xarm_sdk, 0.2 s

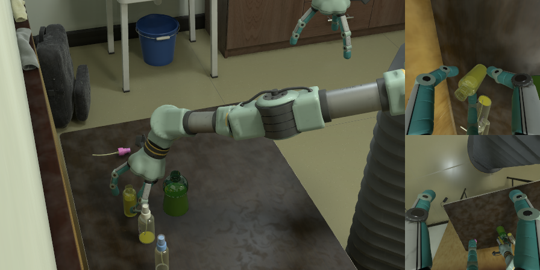R 389 -22 350, 0 0 -100, 0 100 0, 142, tips 0 -82 147, 71 41 147, -71 41 147. L 697 455 52, 31 31 -90, -19 -90 -38, 61, tips 0 39 147, 33 -19 147, -33 -19 146. Camera 43 1376 1146, 35 -70 -62, -89 -46 2
right.set_servo_cartesian([389.5, -22.1, 350.5, -179.9, -0.2, 180.0])
right.set_gripper_position(850)
right.move_thumb(0.0, -81.8, 146.7)
right.move_index(70.7, 40.7, 146.7)
right.move_middle(-70.7, 40.7, 146.7)
left.set_servo_cartesian([697.0, 455.3, 52.4, -157.0, -12.5, -17.4])
left.set_gripper_position(362)
left.move_thumb(0.0, 38.5, 146.7)
left.move_index(33.3, -18.7, 146.8)
left.move_middle(-33.0, -19.1, 146.3)

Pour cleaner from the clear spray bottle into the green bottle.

right.set_servo_cartesian([389.4, -22.2, 350.5, -180.0, -0.1, 180.0])
left.set_servo_cartesian([695.8, 454.8, 53.5, -157.0, -12.6, -17.4])
left.set_gripper_position(363)
left.move_thumb(0.0, 38.9, 146.3)
left.move_index(33.6, -18.8, 146.8)
left.move_middle(-33.4, -19.4, 146.6)
